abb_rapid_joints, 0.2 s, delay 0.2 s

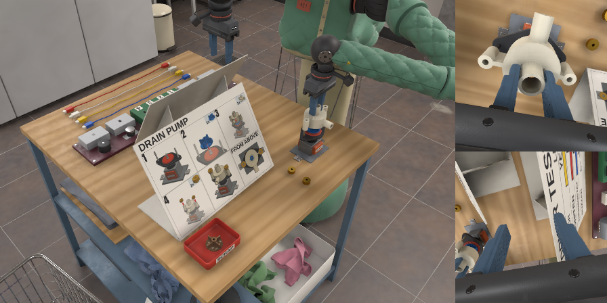R joints 117 31 -105 103 -68 85 -102, 734 -38 331, 0 0 -100, -18 -98 0, 55. L joints 74 58 -68 127 88 -101 148, 614 249 173, 0 0 -100, 99 -16 0, 27. Torso joints 693. Base. Camera 1681 646 948, -62 -43 -65, -57 82 0
T_ROB_R: MoveAbsJ [117.3,31.0,-104.8,103.0,-67.6,84.7,-101.9], vmax, fine, tool0;
T_ROB_R: g_MoveTo 54.8;
T_ROB_L: MoveAbsJ [73.8,58.0,-68.0,126.8,87.5,-101.4,147.7], vmax, fine, tool0;
T_ROB_L: g_MoveTo 27.3;
Set_torso [693.3];
Set_base [0.0,0.0,0.0];

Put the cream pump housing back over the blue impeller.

T_ROB_L: MoveAbsJ [73.0,58.1,-68.4,126.9,86.5,-100.8,147.6], vmax, fine, tool0;
T_ROB_L: g_MoveTo 0.4;
Set_base [-0.1,0.0,0.0];
